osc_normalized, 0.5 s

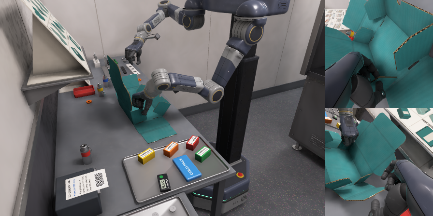R 466 -210 174, 24 19 -95, 72 62 31, 31, tips 16 16 108, 16 79 108, 6 44 74, -10 40 66, -22 39 60. L 563 99 46, 34 -1 -94, 1 100 0, 0, tips 18 -37 106, 19 -51 107, 7 -45 63, -10 -42 56, -22 -42 51. Base. Camera 840 926 570, -37 -79 -50, -89 45 -4

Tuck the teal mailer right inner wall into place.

[-0.036, -0.130, 0.018, 0.033, -0.026, -0.103, 0.35, 0.000, 0.000, 0.000, 0.000, 0.000, 0.000, 0.000, 0.000, 0.000, 0.000, 0.000, 0.000, 0.000, 0.000, 0.000, 0.001, -0.001, 0.000, 0.000, 0.000, 0.000, 1.00, 0.000, 0.000, 0.000, 0.000, 0.000, 0.000, 0.000, 0.000, 0.000, 0.000, 0.000, 0.000, 0.000, 0.000, 0.000, 0.000, 0.000, -0.001]
